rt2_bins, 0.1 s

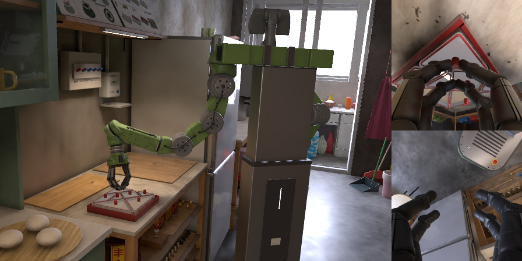R 326 -146 109, 0 0 -100, -46 89 0, 60, tips 18 -38 147, 18 37 147, -18 37 147, -18 -38 147. L 86 636 58, -33 -8 -94, 25 -97 0, 6, tips 19 9 145, 18 -13 145, -18 -6 145, -18 3 146. Base. Camera -1365 758 616, 94 -29 -20, -29 -96 5

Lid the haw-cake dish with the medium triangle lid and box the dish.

0 128 128 128 128 128 128 133 128 128 128 128 128 128 128 128 128 128 128 128 128 128 128 128 128 128 250 128 134 131 128 118 132 128 118 133 128 138 134 128 128 128
